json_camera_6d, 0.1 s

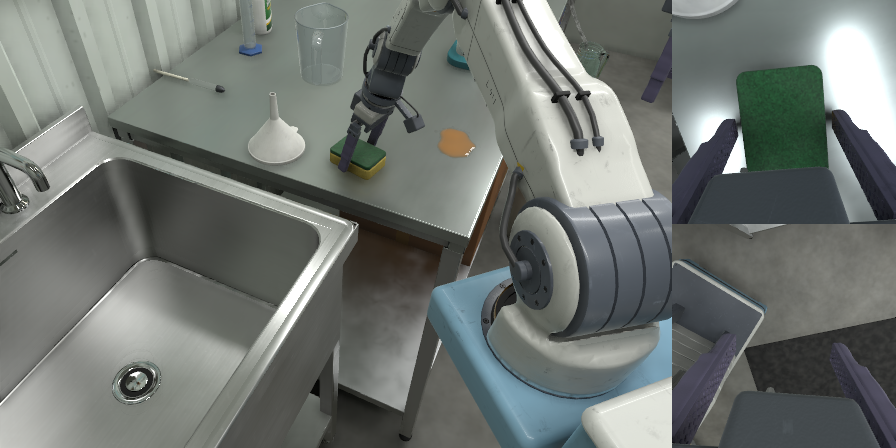R 486 -213 797, -1 70 72, 68 -52 52, 80. L 43 -136 1037, -22 56 80, 62 -55 55, 80. Camera 1571, 2 -70 -72
{"right": {"position": [0.486, -0.213, 0.797], "rotation": [-0.729, -0.498, 0.470, 0.685, -0.515, 0.515], "gripper": 0.080}, "left": {"position": [0.043, -0.136, 1.037], "rotation": [-0.753, -0.619, 0.224, 0.621, -0.555, 0.554], "gripper": 0.080}}

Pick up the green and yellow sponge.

{"right": {"position": [0.486, -0.213, 0.797], "rotation": [-0.729, -0.498, 0.470, 0.685, -0.515, 0.515], "gripper": 0.080}, "left": {"position": [0.043, -0.136, 1.037], "rotation": [-0.753, -0.619, 0.224, 0.621, -0.554, 0.554], "gripper": 0.048}}
